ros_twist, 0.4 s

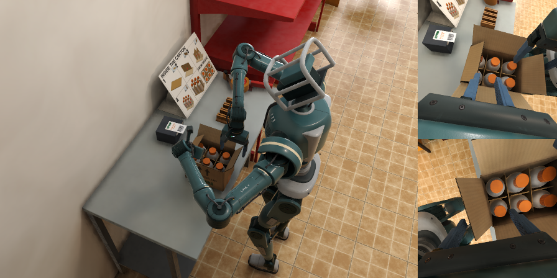R 265 106 1077, 0 14 -99, 100 -3 0, 94. L 400 193 1115, -2 -63 -78, -100 3 0, 33. Base. Camera -48 1089 2432, 25 -58 -78, -92 -39 -1

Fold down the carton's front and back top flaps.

right_twist: {linear: {x: 0.000, y: 0.000, z: 0.000}, angular: {x: 0.00, y: 0.00, z: 0.00}}
right_gripper: {position: 0.094}
left_twist: {linear: {x: -0.052, y: 0.096, z: 0.002}, angular: {x: -0.65, y: 0.01, z: -0.01}}
left_gripper: {position: 0.049}
cmd_vel: {linear: {x: 0.000, y: 0.000}, angular: {z: 0.000}}
